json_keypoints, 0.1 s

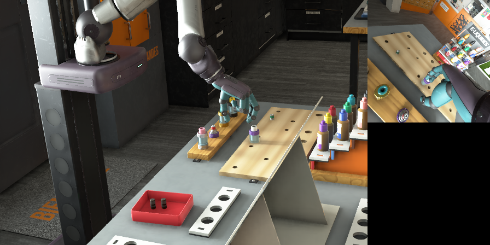R 580 -68 82, -2 1 -100, 94 34 -1, 46, tips 14 16 125, 24 76 126, 7 77 126, -10 41 66, -22 39 59. Base. Camera 1266 -1505 733, -48 79 -38, 87 49 -8
{"arm": {"points": [581.7, -69.6, 202.3, 548.9, -79.2, 82.7, 610.7, -57.0, 82.0], "thumb": [14.4, 16.2, 124.9], "index": [23.9, 76.4, 125.6], "middle": [6.7, 77.3, 125.5], "ring": [-9.8, 40.7, 65.8], "little": [-21.6, 39.5, 59.3]}, "base": [0.0, 0.0, 0.000]}

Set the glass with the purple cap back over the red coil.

{"arm": {"points": [620.2, -63.9, 205.5, 588.9, -77.8, 85.9, 647.2, -47.7, 85.2], "thumb": [14.5, 16.3, 124.9], "index": [23.9, 76.5, 125.6], "middle": [6.7, 76.4, 125.1], "ring": [-9.7, 40.8, 66.2], "little": [-21.5, 38.8, 59.8]}}
